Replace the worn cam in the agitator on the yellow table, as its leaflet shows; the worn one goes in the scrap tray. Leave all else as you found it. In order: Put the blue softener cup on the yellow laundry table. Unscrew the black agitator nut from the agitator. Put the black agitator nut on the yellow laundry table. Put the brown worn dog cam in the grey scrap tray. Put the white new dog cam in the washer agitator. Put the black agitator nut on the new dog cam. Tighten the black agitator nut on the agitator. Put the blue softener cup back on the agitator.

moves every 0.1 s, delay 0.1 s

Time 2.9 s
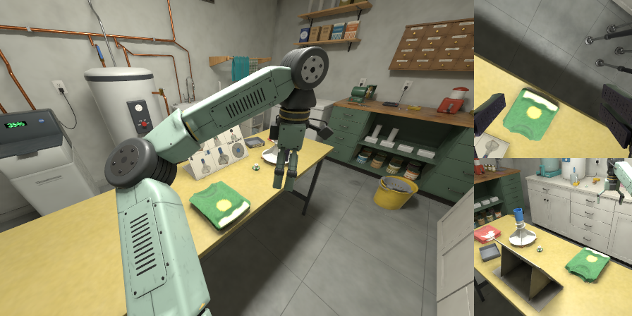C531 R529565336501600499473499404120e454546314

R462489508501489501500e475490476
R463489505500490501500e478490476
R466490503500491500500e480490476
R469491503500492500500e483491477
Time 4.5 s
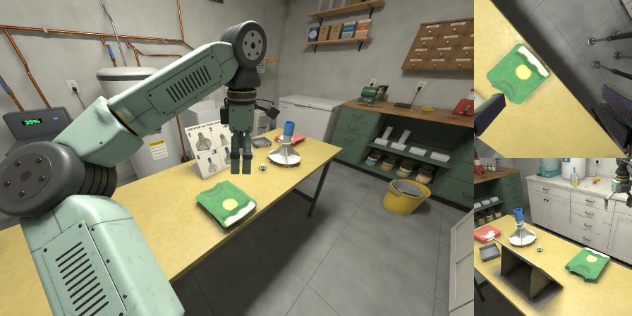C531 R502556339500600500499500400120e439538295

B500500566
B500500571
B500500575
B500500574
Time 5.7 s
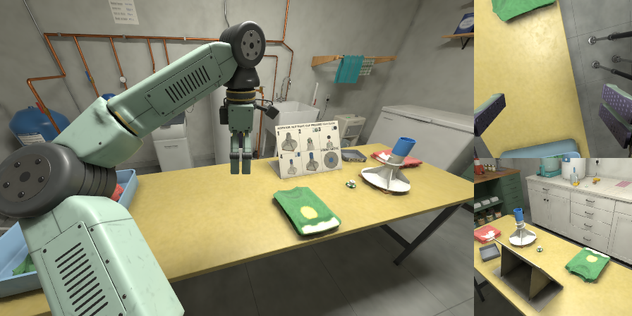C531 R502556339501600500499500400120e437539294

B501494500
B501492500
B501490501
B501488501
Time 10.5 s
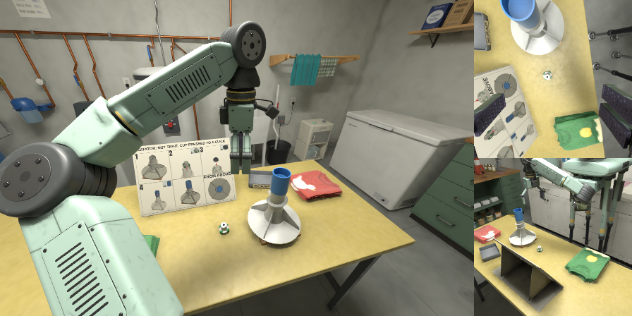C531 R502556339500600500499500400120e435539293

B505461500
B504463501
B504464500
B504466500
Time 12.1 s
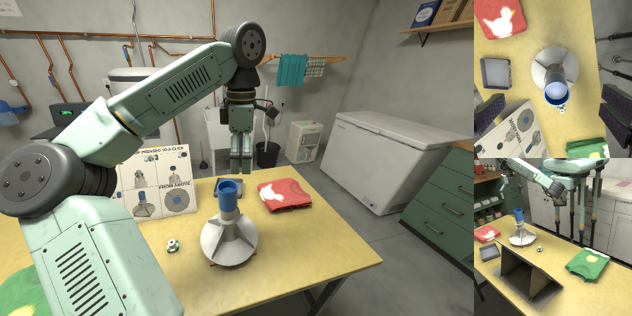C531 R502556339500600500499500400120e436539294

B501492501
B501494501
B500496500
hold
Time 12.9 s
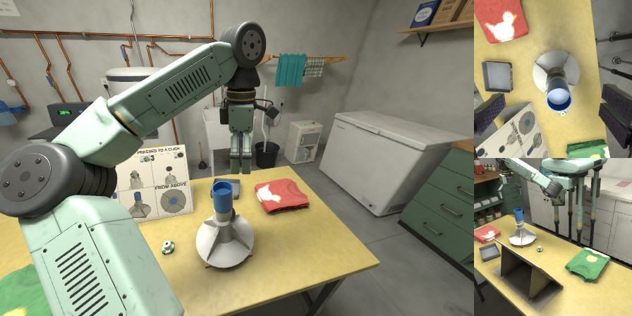C531 R502556339500600500499500400120e437539294

R498501499500504500500
R496503498500507500500e496501496
R495504497500510500500
R496504497500511500500e496502496
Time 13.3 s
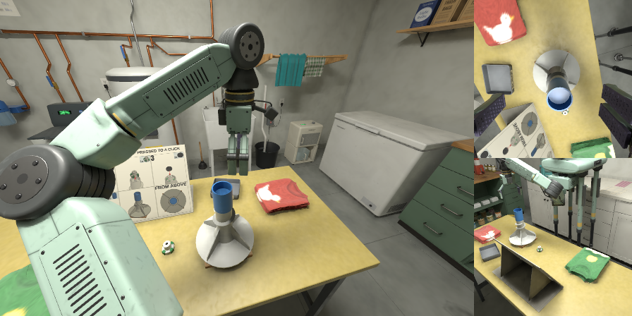C531 R501557339500600500493500400120e436539294

R496504498500512500500
R496505499500513500500e496503498
R495505498500515500500e495503498
R495505497500515500500
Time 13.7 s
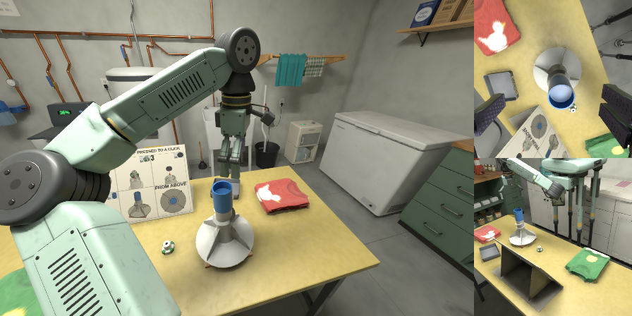C531 R499559338500600500475500403120e434541293

R494505497500516500500e495504497
R494505498500516500500
R494505498499516500500e495503497
R495505498499516500500
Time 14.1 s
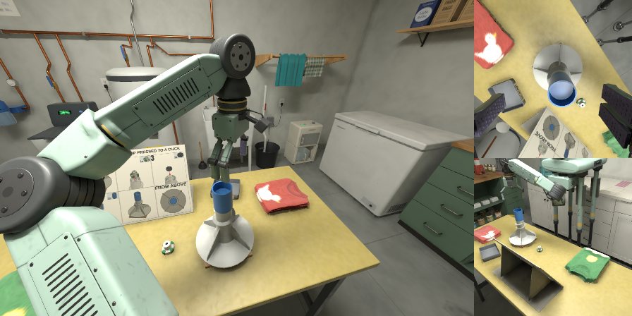C531 R497561337500600500453500411120e432543292

R495505498500515500500e495503496
R495505497500515500500
R495504497500514500500e496503496
R495504497500514500500e496503496
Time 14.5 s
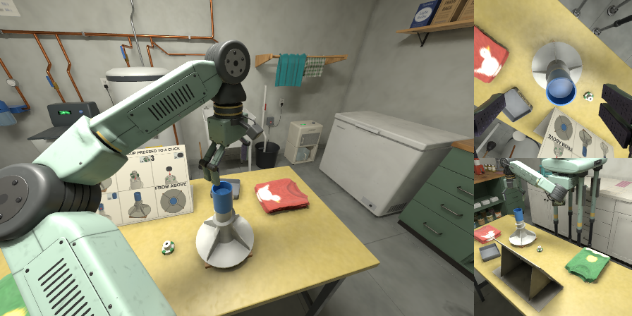C531 R495563336500600500435500424120e430545291

R496504498500513500500
R496503498500512500500e497503498
R497503499500510500500
R497503499500508501500e498500497
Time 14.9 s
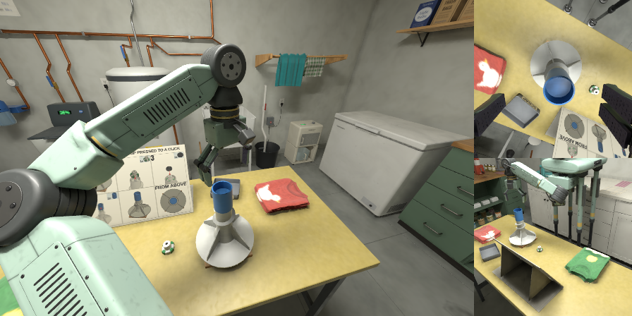C531 R493564335500600500423500437120e428546290

R498502500500505500500
R499500500500502500500
hold
hold
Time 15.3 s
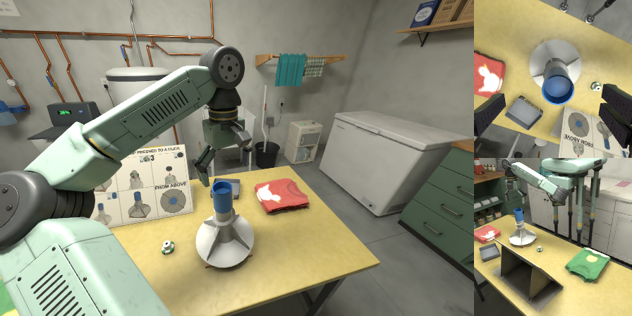C531 R492565335500600500419500442120e428547289

R498504501500500500475e498498496
R495507502e496497492
R493510502e495497490
R493511503500499500471e495498490
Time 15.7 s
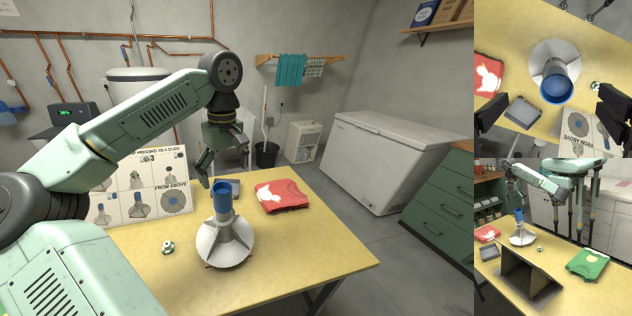C531 R491567335500600500419500442109e427546287

R494514503
R496515502
R497517501
R499518500
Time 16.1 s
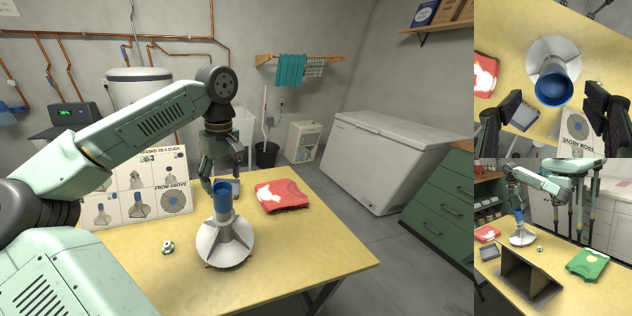C531 R489573336500600500419500441085e425547285

R500518500
R501517500
R500515500
R501514500
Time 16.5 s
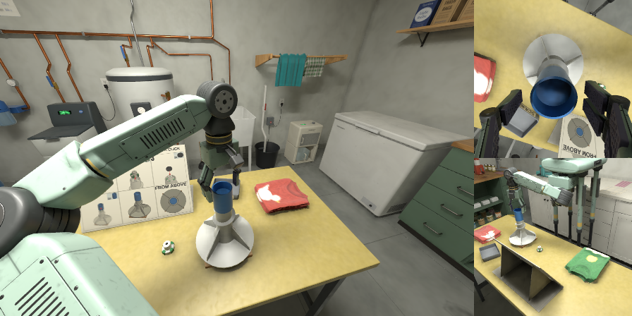C531 R489580336500600500419500441085e423551285

R500513500
R501511500
R500507500
hold
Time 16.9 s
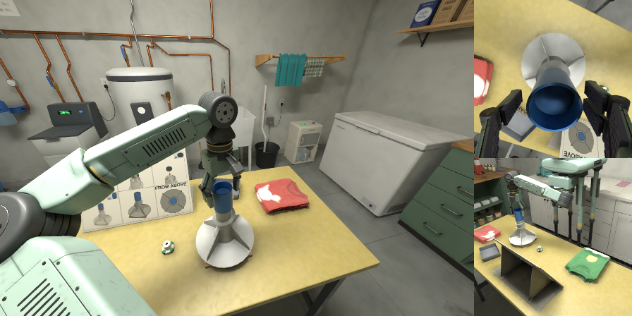C531 R489585336500600500419500441085e422554285

R500500500
hold
R500499500500500500485
R500500499
R499500499500500500460
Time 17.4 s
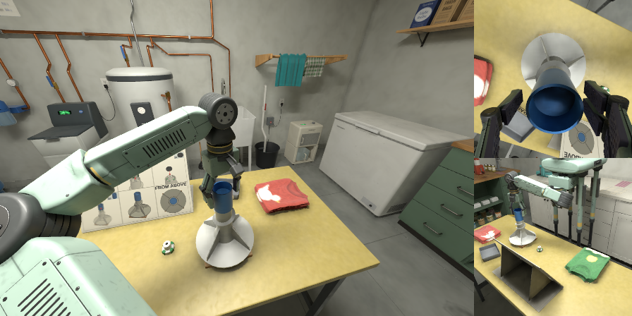C531 R489585336500600500419500441080e421554285

R500500499500500500460
R500500499500500500460
R500500500500500500460
R500500500500500500490
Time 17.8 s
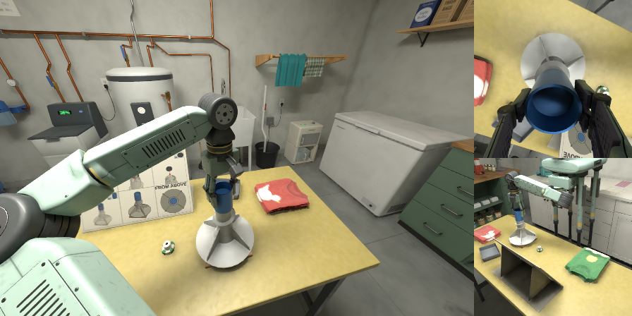C531 R489585336500600500419500441059e421554285

R500500500500500500490
R500500500500500500490
hold
hold
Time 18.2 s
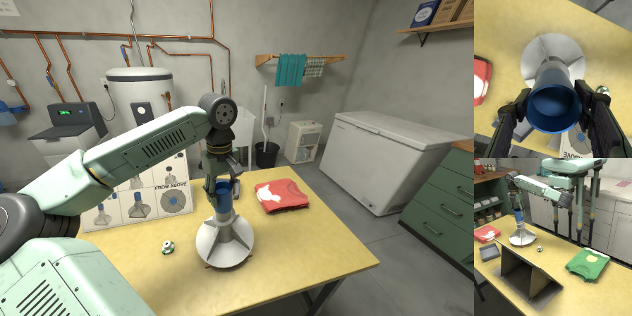C531 R489585336500600500419500441058e421554285

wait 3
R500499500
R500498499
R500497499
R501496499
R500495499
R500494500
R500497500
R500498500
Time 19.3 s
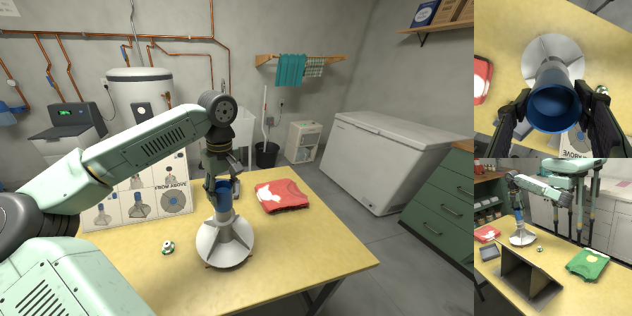C531 R489584336500600500419500441058e421553285

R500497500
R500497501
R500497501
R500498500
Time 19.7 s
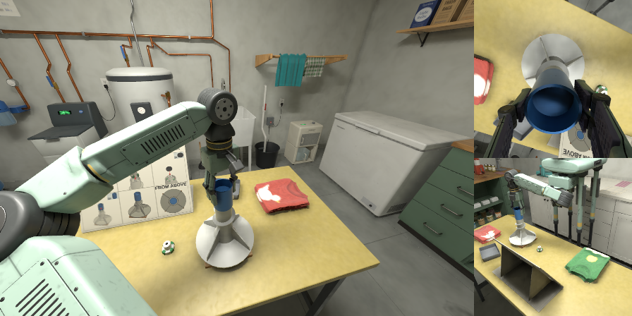C531 R489582336500600500419500441059e422553285

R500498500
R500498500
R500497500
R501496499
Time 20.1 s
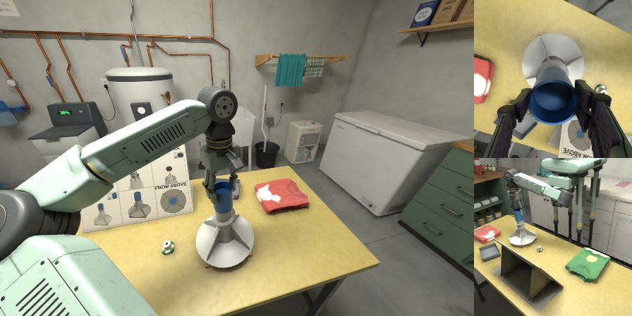C531 R489582336500600500419500441059e422552285

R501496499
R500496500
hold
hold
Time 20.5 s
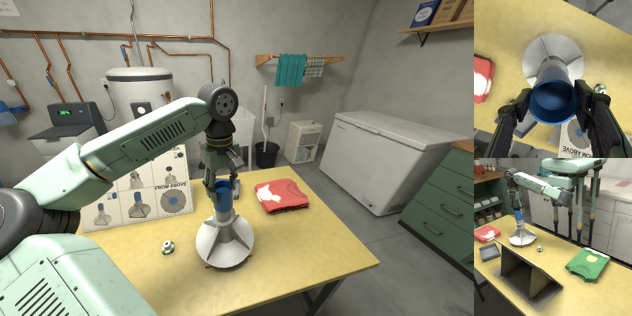C531 R489580336500600500419500441058e422552285

hold
R500495500
R500490500
R501485499
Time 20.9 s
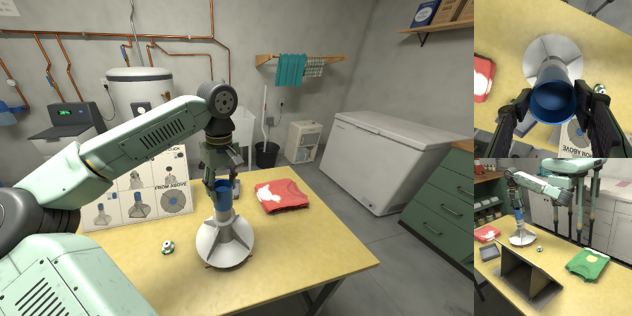C531 R489579336500600500419500441058e423551285

R501482499
R501479499
R499478500e506486497
R496479498
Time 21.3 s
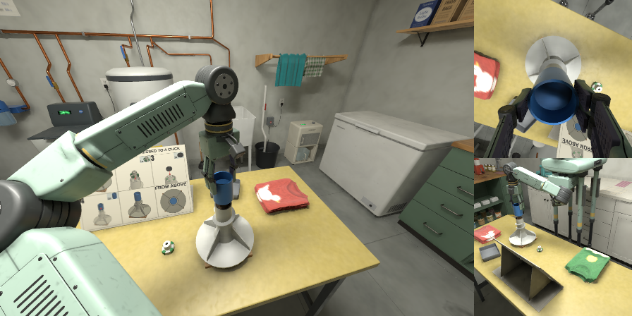C531 R489571336500600500419500441058e424548285

R491481497500499500500
R488486496500497500500
R485493495500496500500
R482498493500496501500
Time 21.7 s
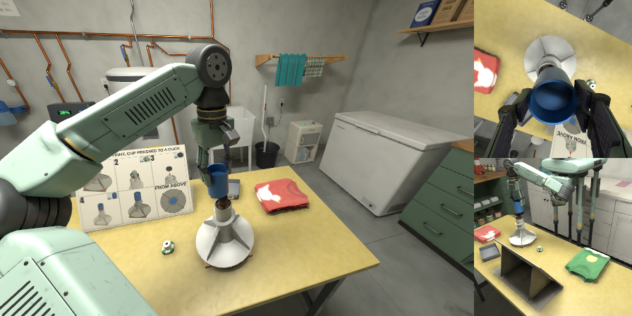C531 R485564334500600500421500439058e425544282

R478501492500496500500
R473502489500496500500e487506479
R469504487500495500500e485505472
R466505485500494501500e486504468
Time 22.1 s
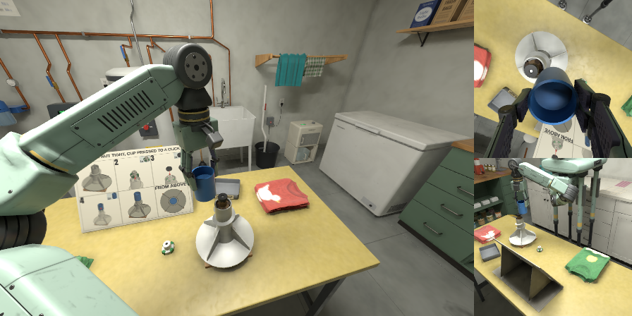C531 R476565330500600500424500434058e421546276

R465506485499494500500e487504465
R465506485499494500500e491498459
R467506485500494500500e494495459
R467509484500494501500e496493456
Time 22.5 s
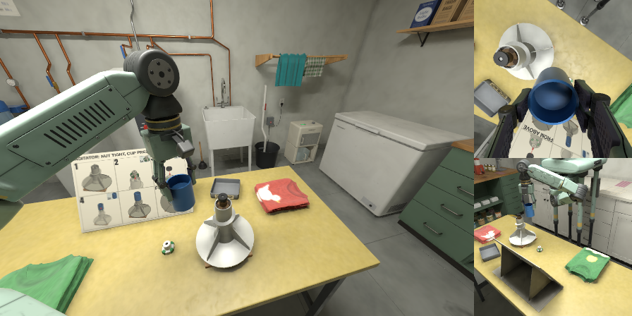C531 R462567324500600500430500428058e416547261

R467512483500494501500e496499459
R467516483500494500500
R466518483500494500500e496509464
R466521483499494500500e500503461
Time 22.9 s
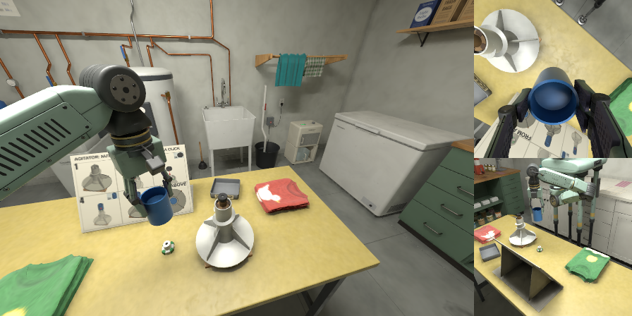C531 R448573317500600500437500423058e413548245

R467523482500494501500
R469525482500494500500e499511467
R470527484500494500500e504505466
R472527485500494500500
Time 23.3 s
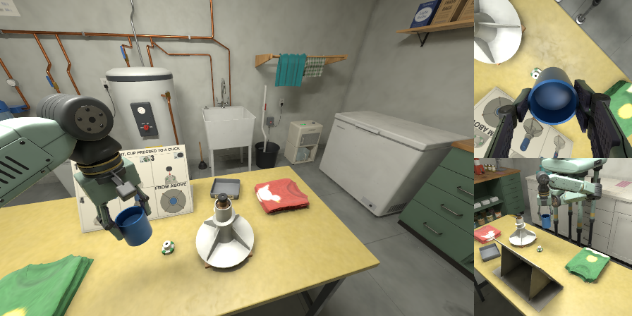C531 R435583310500600500444500417058e413552230

R475528486500494501500e502511475
R477528487500494501500
R480529487500495500500
R483528489500495500500
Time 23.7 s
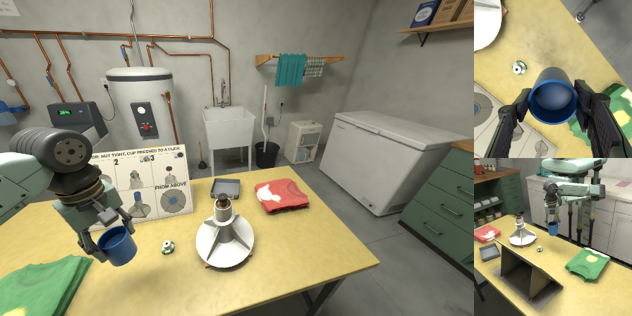C531 R425594304500600500451500413058e414555219

R485527491500496500500
R487526492500497501500
R488527492500497500500
R490528492
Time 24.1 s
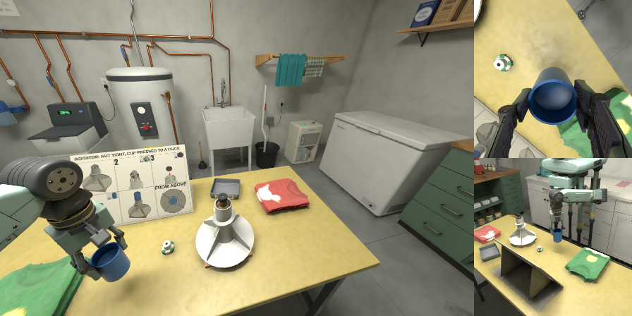C531 R419606301500600500455500411058e413562213

R492528494500498500500
R493526496
R494525496500498501500
R495523497
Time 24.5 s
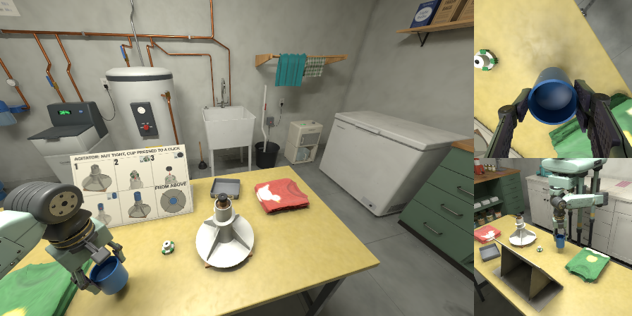C531 R415617298500600500458500409058e413569210

R497520498500499500500
R498511499
hold
hold
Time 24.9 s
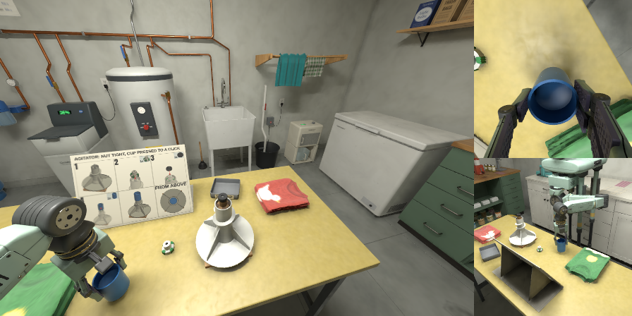C531 R414623298500600500459500409058e413573208

hold
R500501500
R500504500
R500506500
R500505500
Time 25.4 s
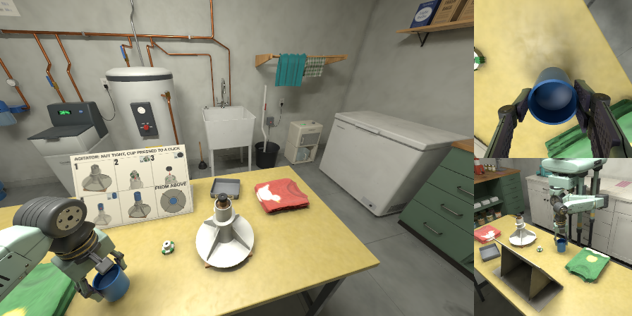C531 R414624298500600500459500409058e413573208

R500504500
R500503500
R500503500
R500503500
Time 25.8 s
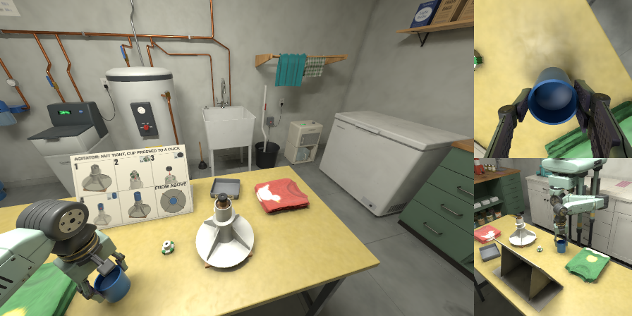C531 R414626298500600500459500409058e413574208

R500503500
R500502500
R500501500
R500501500
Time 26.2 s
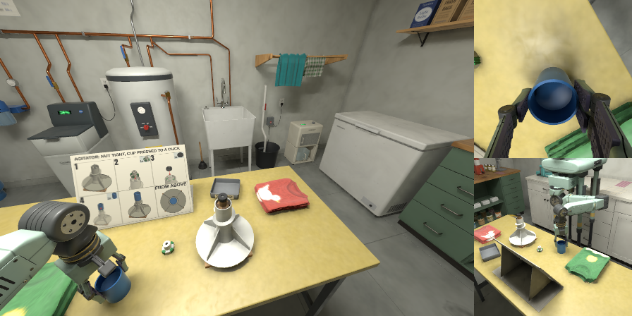C531 R414627298500600500459500409058e413575208

R500501500
R500502500
R500500500
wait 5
R500500500500500500520
hold
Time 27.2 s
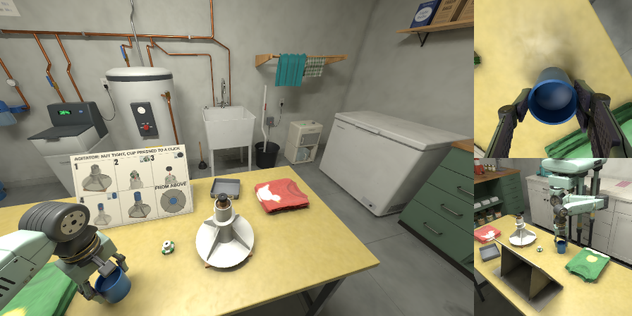C531 R414627298500600500459500409058e413575208

hold
hold
hold
hold
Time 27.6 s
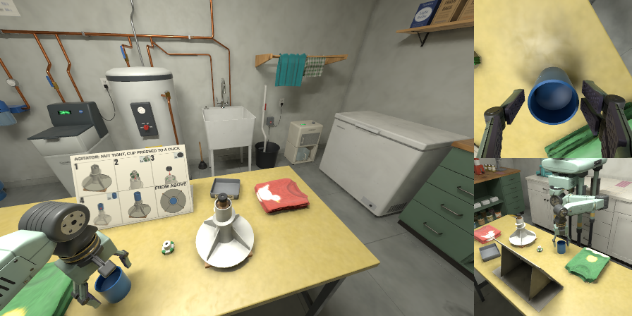C531 R414627298500600500459500409078e413575208

hold
R500499500
R500495500
R501487500500500500505
R501479500
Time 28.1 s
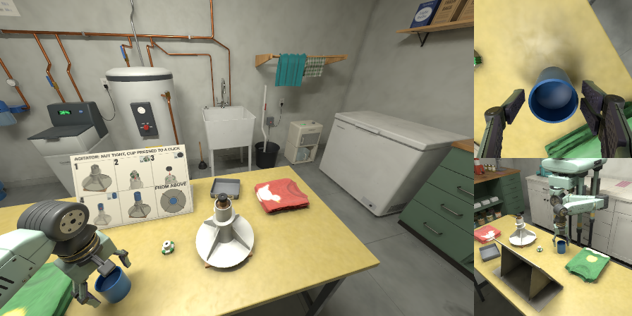C531 R414626298500600500459500409078e413575208

R500471501
R499474501500500500496
R499485501
hold
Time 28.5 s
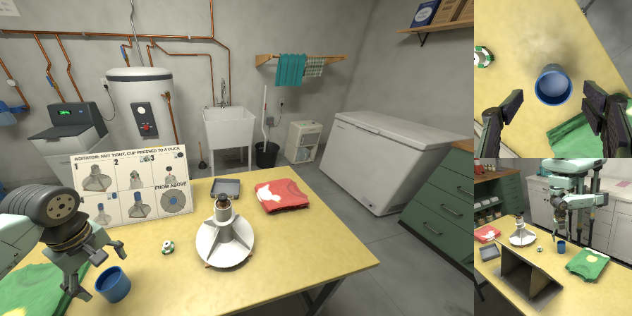C531 R414616298500600500459500409080e414570209

hold
hold
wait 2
R503492502500501500480
R507483504
